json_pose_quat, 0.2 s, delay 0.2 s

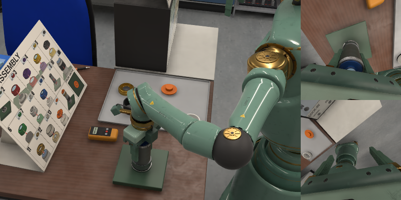R 380 -158 263, 0 0 -100, 0 -100 0, 110. L 354 486 83, 0 0 -100, -13 -99 0, 51. Base. Camera -87 1172 1032, 39 -63 -67, -84 -54 3
{"right": {"position": [0.380, -0.158, 0.263], "rotation": [0.000, 1.000, 0.000, -0.001], "gripper": 0.110}, "left": {"position": [0.354, 0.486, 0.083], "rotation": [0.000, 0.998, -0.067, 0.000], "gripper": 0.051}, "base": [0.000, 0.000, 0.000]}

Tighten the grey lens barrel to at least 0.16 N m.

{"left": {"position": [0.353, 0.487, 0.081], "rotation": [0.000, 0.974, -0.227, 0.000], "gripper": 0.047}}
